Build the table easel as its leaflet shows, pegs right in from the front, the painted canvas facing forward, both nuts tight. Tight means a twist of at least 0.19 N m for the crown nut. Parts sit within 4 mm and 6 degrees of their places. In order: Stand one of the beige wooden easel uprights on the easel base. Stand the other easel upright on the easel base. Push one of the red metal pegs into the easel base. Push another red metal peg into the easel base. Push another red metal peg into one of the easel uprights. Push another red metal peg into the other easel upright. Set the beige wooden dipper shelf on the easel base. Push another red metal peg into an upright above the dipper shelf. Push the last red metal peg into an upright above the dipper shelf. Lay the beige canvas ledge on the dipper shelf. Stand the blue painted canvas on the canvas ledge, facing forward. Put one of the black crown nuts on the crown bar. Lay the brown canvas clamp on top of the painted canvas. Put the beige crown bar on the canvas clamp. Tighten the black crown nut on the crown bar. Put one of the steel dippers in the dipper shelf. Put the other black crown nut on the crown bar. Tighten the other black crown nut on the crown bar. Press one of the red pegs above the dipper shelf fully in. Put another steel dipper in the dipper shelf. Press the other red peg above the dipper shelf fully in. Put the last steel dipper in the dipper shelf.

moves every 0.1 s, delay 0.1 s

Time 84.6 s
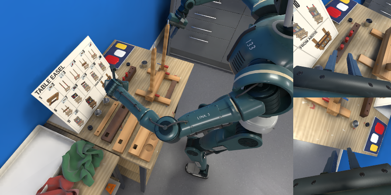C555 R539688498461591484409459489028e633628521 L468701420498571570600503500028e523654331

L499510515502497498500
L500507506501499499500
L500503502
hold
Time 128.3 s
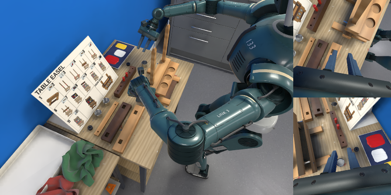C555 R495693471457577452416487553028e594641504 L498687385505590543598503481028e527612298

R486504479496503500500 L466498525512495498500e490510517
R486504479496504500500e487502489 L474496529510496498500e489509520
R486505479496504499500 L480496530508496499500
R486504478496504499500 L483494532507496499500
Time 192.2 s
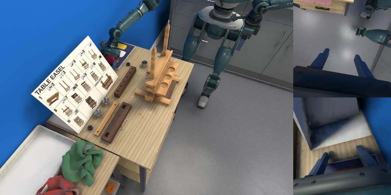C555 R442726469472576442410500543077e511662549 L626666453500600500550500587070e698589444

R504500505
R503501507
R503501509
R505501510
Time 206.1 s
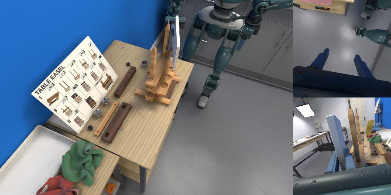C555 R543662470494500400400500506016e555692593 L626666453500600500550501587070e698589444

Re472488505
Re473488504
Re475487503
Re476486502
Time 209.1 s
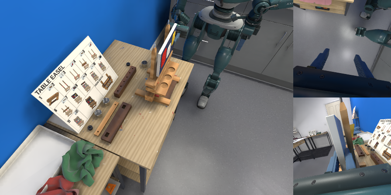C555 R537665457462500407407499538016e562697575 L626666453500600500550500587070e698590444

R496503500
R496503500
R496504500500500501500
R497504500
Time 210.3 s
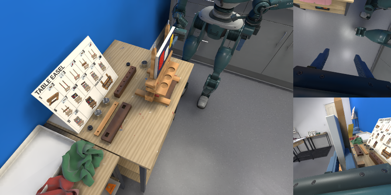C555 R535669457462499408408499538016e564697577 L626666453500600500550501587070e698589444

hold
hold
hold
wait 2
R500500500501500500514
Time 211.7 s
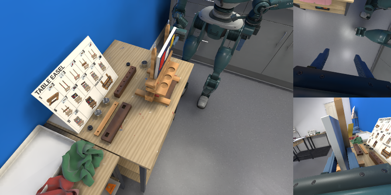C555 R535669457462500408408498538027e564697577 L626666453500600500550500587070e698590444

R502500507
R503500510
R503500511
R503499510
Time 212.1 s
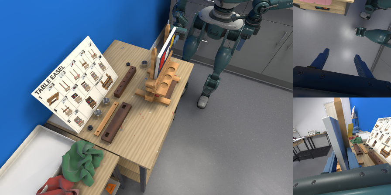C555 R536669460462500408408498538027e565697580 L626666453500600500550500587070e698590444

R502499508
R502499505
R501500502
R500501500501500499500
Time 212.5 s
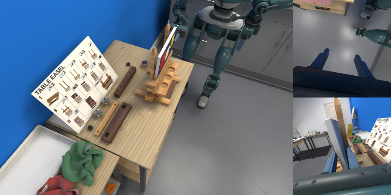C555 R537669463462500408408498538027e566696584 L626666453500600500550500587070e698590444

hold
R500500500500500500500
hold
hold
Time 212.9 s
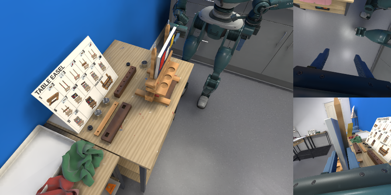C555 R537669463462501408408499538027e566696584 L626666453500600500550500587070e698590444

R500500500500500501495
R501500499501500502490
R502500499501500503500
R502500500501500503491
R502500500
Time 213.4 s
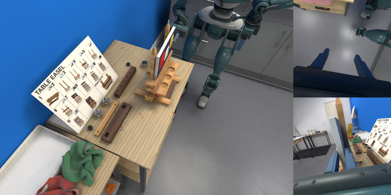C555 R538669463462500408408495538014e566696584 L626666453500600500550500587070e698590444

hold
hold
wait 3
R500500499
R499500497
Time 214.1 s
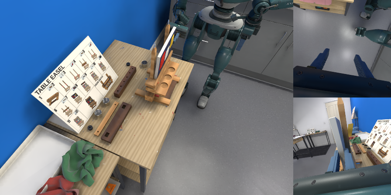C555 R538669463462501408408494538014e566696584 L626666453500600500550500587070e698590444

R498500496
R498500495
R498500495
R498500495
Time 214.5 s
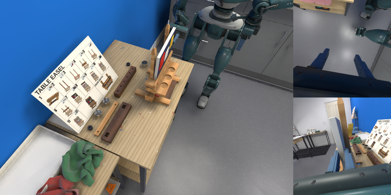C555 R537669461462501408408494538014e565696581 L626666453500600500550501587070e698590444

R498500495
R498500495
R498501495
R498501495
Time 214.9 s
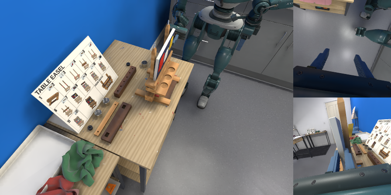C555 R537669459462501408408494538014e564697580 L626666453500600500550500587070e698590444

R498500495
R498501496
R499501497
hold
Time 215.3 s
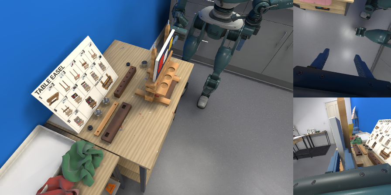C555 R536669458462500408408494538014e564697578 L626666453500600500550500587070e698590444

hold
hold
R499501499
R499500499
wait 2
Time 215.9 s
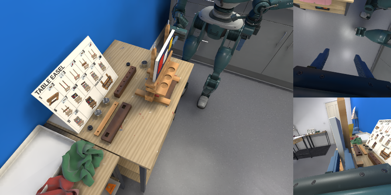C555 R536669457462500408408494538014e563697577 L626666453500600500550501587070e698590444

R499500499
hold
R499500498
R499500498
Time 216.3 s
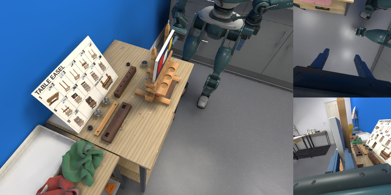C555 R536669457462500408408494538014e563697577 L626666453500600500550500587070e698590444

hold
R499500499
hold
hold
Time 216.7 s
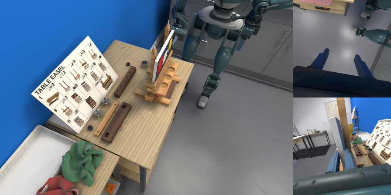C555 R535669456462500408408495538014e563697576 L626666453500600500550500587070e698590444

hold
R500500500500501500514
R500500500500501500503
R500500500500500500507
hold
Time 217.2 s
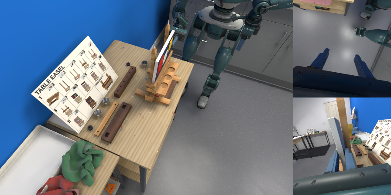C555 R535669456461500408408495539017e564697576 L626666453500600500550500587070e698590444

hold
hold
R500500500500500500504
hold
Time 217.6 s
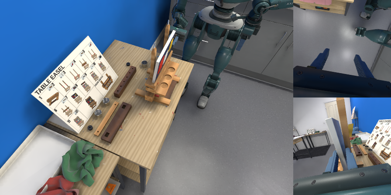C555 R535669456461500408408495539025e563697576 L626666453500600500550500587070e698590444

R500500500500500500505
hold
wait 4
R500500500500500500495
R500500499500500500490
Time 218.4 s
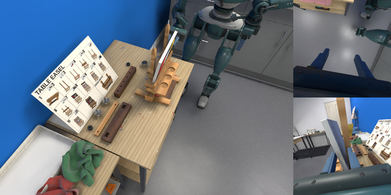C555 R535669456461500408408495539030e563697576 L626666453500600500550500587070e698590444

hold
R500499500500500501494
hold
hold
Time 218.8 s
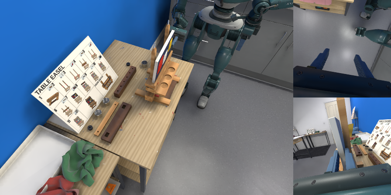C555 R535669456461500408408494539015e563697576 L626666453500600500550500587070e698590444

R500500500500500500492
hold
hold
hold
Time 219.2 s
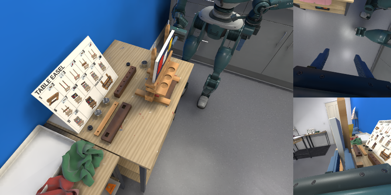C555 R535669456461500408408494538013e563697576 L626666453500600500550500587070e698590444

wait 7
R501499500
R501499499
R502499499500499500500
hold
R501500499
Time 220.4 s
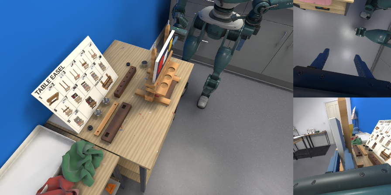C555 R536669456462500408408494538013e563697576 L626666453500600500550500587070e698590444

R501500499
hold
R501501500
hold
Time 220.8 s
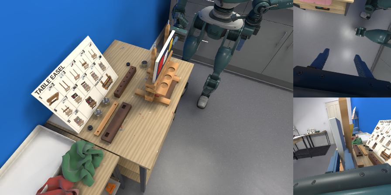C555 R536669456462500408408494538013e563697576 L626666453500600500550500587070e698590444

hold
hold
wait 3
R501500500500499500506
hold
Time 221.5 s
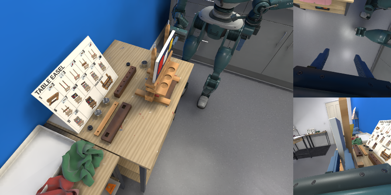C555 R536669456462500408408494538013e563697576 L626666453500600500550500587070e698590444

R500500500500500500514
hold
R500501500500500500496
hold
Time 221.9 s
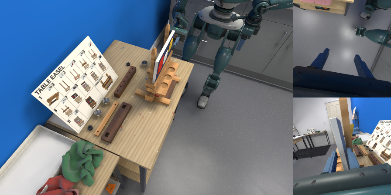C555 R536669456462500408408493538026e564697576 L626666453500600500550500587070e698590444

hold
hold
R500500500500500500504
hold
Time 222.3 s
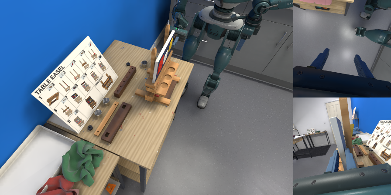C555 R536669456462500408408493538018e564697576 L626666453500600500550500587070e698590444

R500499500500500500507
hold
R500500500
hold
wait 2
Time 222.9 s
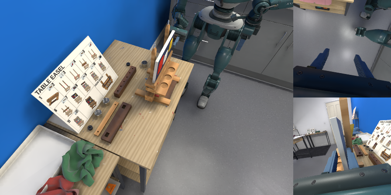C555 R536669456462500408408493538025e563697576 L626666453500600500550500587070e698590444

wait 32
R501500503
R502500506
R504500510
R505500514500500500503
R504500517501500499500
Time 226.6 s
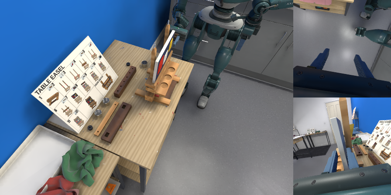C555 R537669458462500408408493538025e565697579 L626666453500600500550500587070e698590444

R501501519503500498507
R493505519508501496500
R484509518511501494503e468492513
R477510516514501493500e459489509
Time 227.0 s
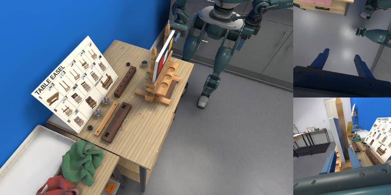C555 R537670466462507408408494538033e562695586 L626666453500600500550500587070e698590444

R474511516516501492503e458487505
R474511516516501492500e460485503
R475511515516502492500e464485501
R475512514516502492500
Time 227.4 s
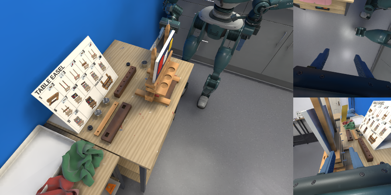C555 R525675474463534414408496538039e541688589 L626666453500600500550500587070e698590444

R474514512516501492504
R472519508516501492500
R471522504516502492500
R471524501516502492500
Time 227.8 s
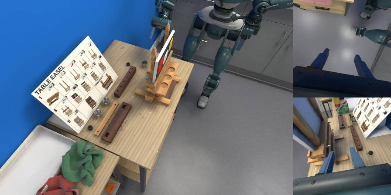C555 R513682478467558426408498540043e529682587 L626666453500600500550501587070e698589444

R471524500516501492503
R471524499516501491500
R471523499516502491500
R471523499516502492500
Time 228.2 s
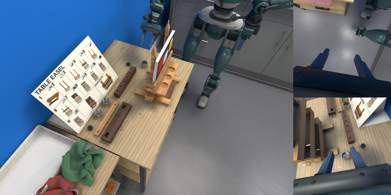C555 R501693478474578442409500541046e521677578 L626666453500600500550501587070e698589444

R471523500516501492500
R472523500516501492500
R473523500516501493505
R477522499515501493500
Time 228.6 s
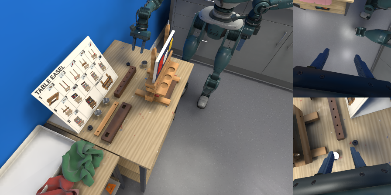C555 R488703478483592464410501543046e516673566 L626666453500600499550501587070e698589444

R480520499514502493500
R483518500513502493497
R486517500513501494500
R489515500512501495500
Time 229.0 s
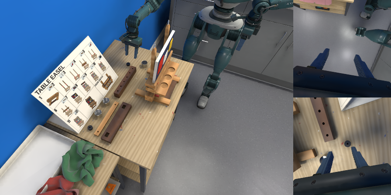C555 R480711478492598482411501545048e515670556 L626666453500600499550501587070e698589444

R490513500511501495500
R492510500508501496500
R495506500505501498500
hold
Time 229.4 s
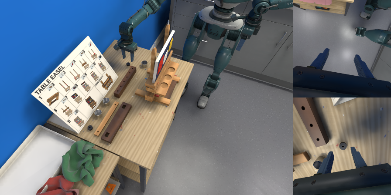C555 R476717477500600498411501546048e514664544 L626666453500600500550501587070e698589444

hold
R500500500500500500500
hold
hold
R500503500500500500494
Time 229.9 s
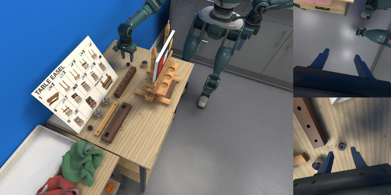C555 R476717478501600500412501547048e514664542 L626666453500600500550500587070e698589444

R500507500500501500489
R500512500
R500516500500502500496
R500517500
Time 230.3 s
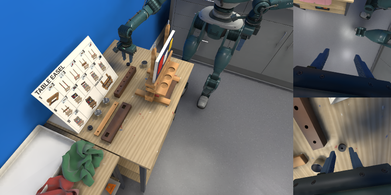C555 R476720477501600500412501547037e515664541 L626666453500600500550500587070e698589444

R500516500500501500500
R500513500
R501510500
R500506500
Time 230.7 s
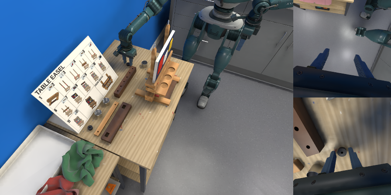C555 R476727478501600500413501549034e517665540 L626666453500600500550500587070e698589444

R500504500
hold
R500500500
R500499500500501500500
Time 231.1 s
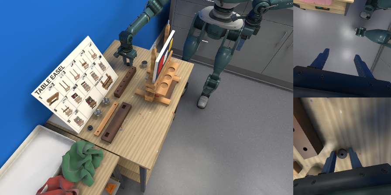C555 R476729478501600500413501549034e517666540 L626666453500600500550500587070e698589444

hold
hold
R500500500500500500466
hold
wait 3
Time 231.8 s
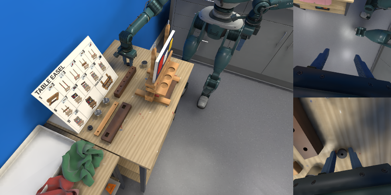C555 R476729478501600500413501550033e517666540 L626666453500600500550500587070e698589444

hold
hold
hold
R499497500 L501500499
R500493500 L503499498
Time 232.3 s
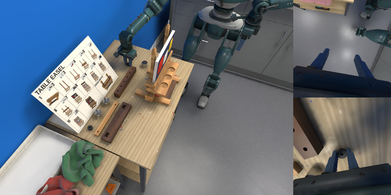C555 R476729478501600500413501550024e517665540 L626666453500600500550500587070e698590444

R502484501 L506499498
R504477503 L508499498500500500505
R508469506500500500500 L509499497
R513466508499500500500 L510498496e513509502
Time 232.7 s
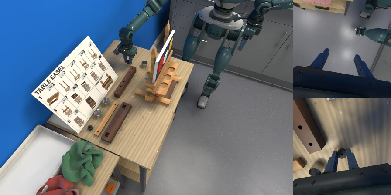C555 R476722478500600500413501550024e516665542 L628666452500600500550500587072e701590445

R517466509497499502500 L511498496500500500497e514512502
R520471509494499503500 L511499496e514511503
R521478507490500505500 L511499496
R521484505487500506500 L510498495
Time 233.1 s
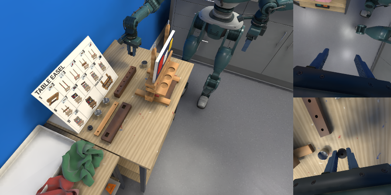C555 R483708482497600494413500549024e514668552 L633665450500600500550500587072e707595446

R522486504485499507500 L510498496
R522486504485499508500 L511498496
R522486504485499508500 L511498496500500500504
R522486504485499508500 L510498496
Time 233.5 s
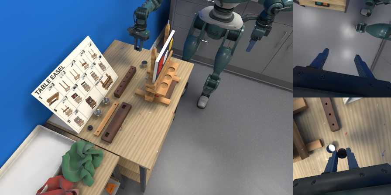C555 R493701484486595474412501548024e516673568 L638664448500600500550500587072e712597448

R522486504484499508500 L510498496
R522485503484499508500 L510499495
R522485504485499508500 L511499496
R523485504485499508500 L511498496
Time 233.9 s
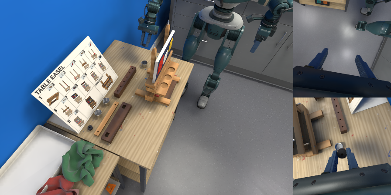C555 R502695485476584452412501547024e521677581 L642663447499600500550500587076e717600451

R525486503485499508500 L511498496
R526486500485499508500 L510499495
R528487495484499508500 L510499495
R531489490484499508500 L510498495
